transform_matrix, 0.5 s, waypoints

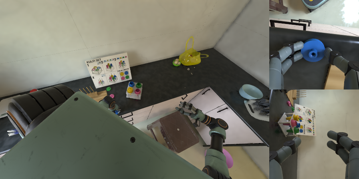R 478 -103 251, 0 100 0, 0 0 100, 52, tips 0 -35 146, 12 34 147, -12 34 147. L 250 337 16, 0 -1 -100, -81 59 0, 40, tips 0 28 145, 12 -28 146, -12 -30 146. Base. Head 32 57. Camera 112 37 837, 46 29 -84, 53 -85 0
right matrix: -1.000 0.002 0.001 0.478 0.001 0.003 1.000 -0.103 0.002 1.000 -0.003 0.251; gripper: 0.052; thumb: 0.000 -0.035 0.146; index: 0.012 0.034 0.147; middle: -0.012 0.034 0.147
left matrix: -0.587 -0.809 0.000 0.250 -0.809 0.587 -0.005 0.337 0.005 -0.003 -1.000 0.016; gripper: 0.040; thumb: 0.000 0.028 0.145; index: 0.012 -0.028 0.146; middle: -0.012 -0.030 0.146
base: 0.000 0.000 0.000
head: 0.557 0.995

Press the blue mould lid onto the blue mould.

right gripper: 0.053; thumb: 0.000 -0.036 0.146; index: 0.012 0.035 0.147; middle: -0.012 0.035 0.147
left matrix: -0.587 -0.809 -0.001 0.251 -0.809 0.587 -0.005 0.337 0.005 -0.002 -1.000 0.032; gripper: 0.025; thumb: 0.000 0.010 0.140; index: 0.012 -0.014 0.143; middle: -0.012 -0.017 0.143
